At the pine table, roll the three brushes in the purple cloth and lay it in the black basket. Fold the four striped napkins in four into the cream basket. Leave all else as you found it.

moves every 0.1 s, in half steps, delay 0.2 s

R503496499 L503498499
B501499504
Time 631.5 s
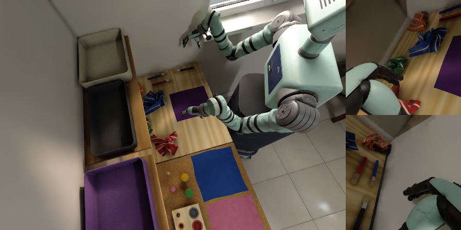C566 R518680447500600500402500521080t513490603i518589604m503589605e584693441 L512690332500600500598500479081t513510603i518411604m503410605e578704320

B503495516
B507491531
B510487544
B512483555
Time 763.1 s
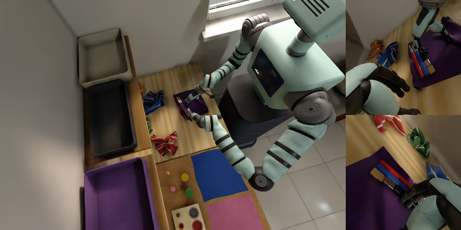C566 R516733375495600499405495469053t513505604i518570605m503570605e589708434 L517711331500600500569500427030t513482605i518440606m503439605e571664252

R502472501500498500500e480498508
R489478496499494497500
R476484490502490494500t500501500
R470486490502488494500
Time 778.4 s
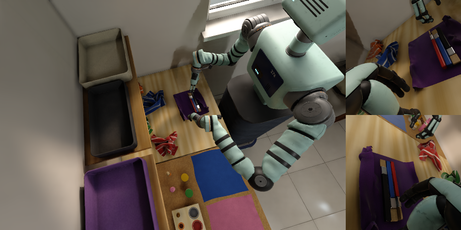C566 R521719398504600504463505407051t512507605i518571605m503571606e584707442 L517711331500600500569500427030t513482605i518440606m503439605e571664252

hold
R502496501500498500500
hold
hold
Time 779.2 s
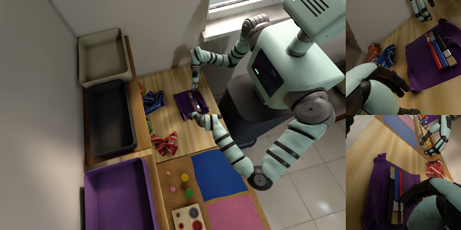C566 R522718400500600500481500402049t512508605i518570605m503570606e585707439 L518712334500600500564500423032t513483605i518438606m503438605e571664253

Rt500504500i500496500m500496500 L530506542500530500500t500501500
Rt500502500i500498500m500499500 L530506542500530500500
Rt501511498i500493499m500496499 L533508545500526500500
Rt500501500i500499500m500499500 L537512546500520500500
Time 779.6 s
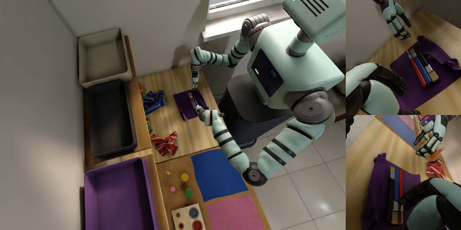C566 R522719400500600500481500402038t513513605i518564605m503564606e585707439 L525713343500600500544501410035t512484604i518437606m503437605e568665257

Rt500508499i500494499m500496499 L538514544500518500500
Rt500497500i500503500m500501500 L536514542500516500500
Rt500497500 L523506527500510500500
Ri500504501
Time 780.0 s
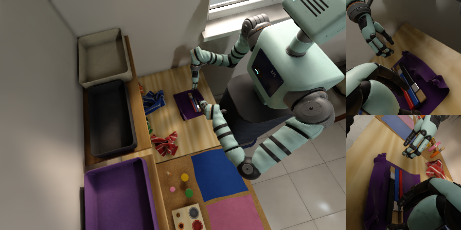C566 R522719400500600500481500402029t513519604i518560605m503562605e585707439 L532717353500600500530500405035t512484604i518437606m503437605e565668262

L502498501
hold
hold
hold
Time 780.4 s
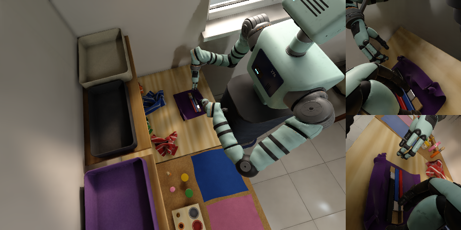C566 R522719400500600500481500402035t513515604i518564605m503563605e585707439 L534717356500600500527500404035t512484604i518437606m503437605e564670265

hold
L501496496
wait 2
L502498501
hold
R504504501500496500500 L507504504
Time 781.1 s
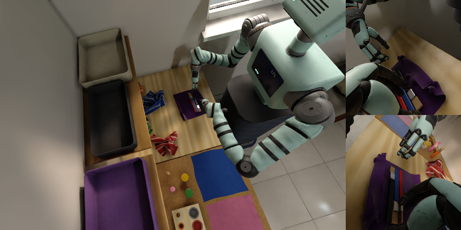C566 R522719400500600500481500402035t513515604i518564606m503563605e585707439 L534717355500600500527500404035t512484604i518437606m503437605e564669264

R508518501500490500500 L517516512500504500500
R512526502500486500500e508498513 L521526518
R512528502500484500500e507496522 L523528518500504500500
R508524503500488500500 L518524515500504500500
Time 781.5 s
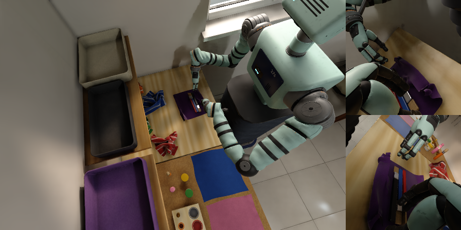C566 R522722400500600500486500401035t513515604i518564606m503563605e586707438 L536720357500600500525500403035t512484604i518437606m503437605e564671266

R506518502 L509516505
R504514499 L504512499
R503512499 L503510499
R503512499 L502510501
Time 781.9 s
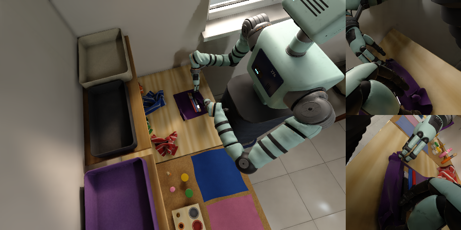C566 R524727401501600500492500400035t513515604i518564606m503563605e588707440 L538725359500600500524500403035t512484604i518437606m503437605e566675268

R502512501 L502510501
R502510501e504498508 L502510501
R502512501e502496513 L503510499
R502510501e503498510 L503508499
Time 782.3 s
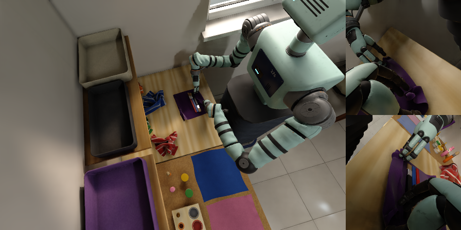C566 R524730401501600500492500400035t513515604i518564606m503563605e589708439 L539728359500600500524500403035t512484604i518437606m503437605e566677269

hold
hold
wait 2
R503496499t500503500i500496499m500498500 L502496501t500497500i500504500m500503500
R503496497t500505500i500494499m500495500 L501496503t500495500i500506500m500505500
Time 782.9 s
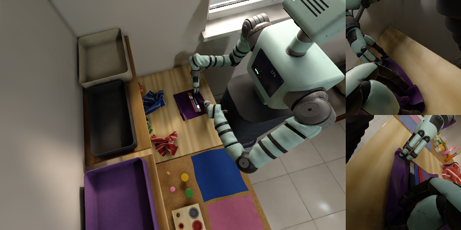C566 R524732401501600500492500400035t513515604i518564606m503563605e590707441 L539730359500600500524500403035t512484604i518437606m503437605e567678269

Ri500495500 L501496503t500495500i500506500m500505500
Rt500504500i500496500m500495500 L501496503t500495500i500507500m500505500
R501496496t500503500i500497500m500495500 L501496503t500496500i500507500m500505500
Rt500503500i500496500m500495500 L501496503t500496500i500507500m500505500
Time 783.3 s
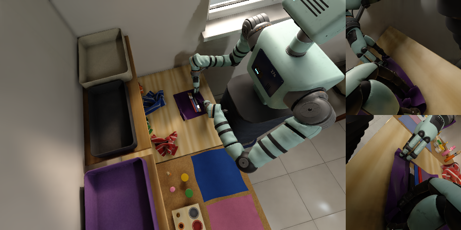C566 R524732400501600500492500400026t513519604i518558605m503559605e590707441 L539730360500600500524500403026t513480604i518442606m503442605e567678269

Rt500503500i500496500m500495500 Lt500496500i500507500m500505500
Rt500503500i500496500m500495500 Lt500496500i500507500m500505500
Rt500503500i500496500m500495500 Lt500495500i500507500m500505500
Rt500503500i500496500m500495500 Lt500495500i500507499m500506500
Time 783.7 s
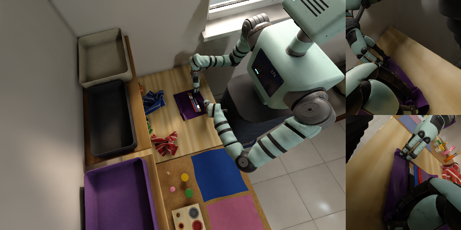C566 R524732400501600500492500400018t513522604i518554605m503553605e590707441 L538730360500600500524500403014t513476605i518450606m503447605e567677270

Rt500504500i500496500m500495500 Lt500495500i500508498m500506500
Ri500496500m500495500 Lt500495500i500507498m500506500
Rt500504500i500496500m500495500 Lt500495500m500506500
Rt499504500i500495500m500495500 Lt500494500m500506500
